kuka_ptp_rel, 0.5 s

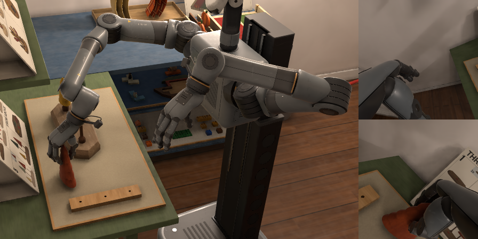R joints 86 49 -86 85 -114 53 -122, 639 -43 120, 0 1 -100, 99 12 0, 21, tips 17 24 124, 25 61 125, 6 61 124, -13 40 63. L joints 67 130 -29 140 109 -76 59, 416 314 417, 0 0 -100, -96 -28 0, 96, tips 17 13 122, 29 -106 123, 6 -107 125, -18 -107 121. Torso joints 627. Camera 964 1304 1297, -40 -70 -59, -89 46 5

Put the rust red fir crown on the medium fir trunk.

R: PTP_REL {A1 4.11, A2 5.96, A3 2.86, A4 4.32, A5 5.15, A6 5.26, A7 -2.25}
R: GRIP(6.0)
R: SET_ring({ring_x -0.1, ring_y 0.6, ring_z -2.9})
L: PTP_REL {A1 0.01, A2 -0.02, A3 0.05, A4 0.02, A5 0.01, A6 -0.04, A7 0.04}
